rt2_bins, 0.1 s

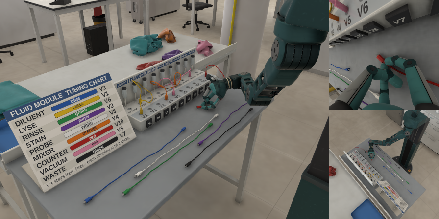R 514 -200 893, 40 51 -76, -46 -61 -65, 17, tips 0 30 106, 9 5 148, -8 5 148. Base. Camera -168 782 1625, 59 -60 -54, -72 -69 0

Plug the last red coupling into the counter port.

0 128 128 137 128 128 128 251 128 128 128 128 128 128 128 128 128 128 128 128
